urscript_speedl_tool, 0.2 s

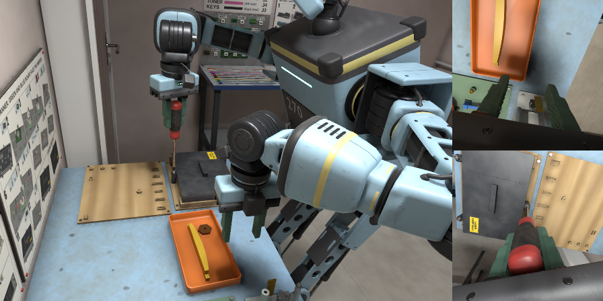R -102 356 780, -1 100 0, -75 0 -66, 29. L 69 440 481, 0 100 0, 96 0 27, 51. Base. Camera 1399, 4 48 88, 100 -9 0

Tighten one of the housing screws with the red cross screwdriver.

speedl(in_tool([-0.003, -0.007, 0.000, 0.05, 0.00, 2.23]), a=5) # right
rq_move(255) # right
speedl(in_tool([0.000, 0.000, 0.000, 0.00, 0.00, 0.00]), a=5) # left
rq_move(138) # left
set_base([0.000, 0.000, 0.00])
